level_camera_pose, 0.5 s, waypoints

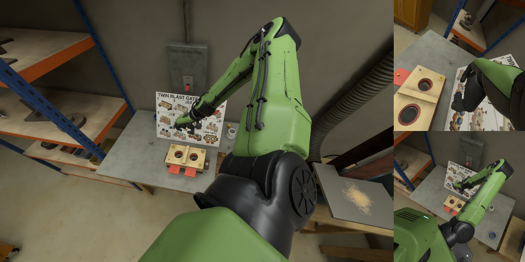R -63 562 436, 2 100 -2, -93 2 36, 16, tips 17 25 106, 17 69 107, 6 43 74, -10 40 66. Base. Head -49 52. Camera 743, 0 78 62, 100 0 0
R484641359502600498407502536016t500500500i500500500m500500500r500500500 B500500500 E500500

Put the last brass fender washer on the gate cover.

R523669354501600499402501520016
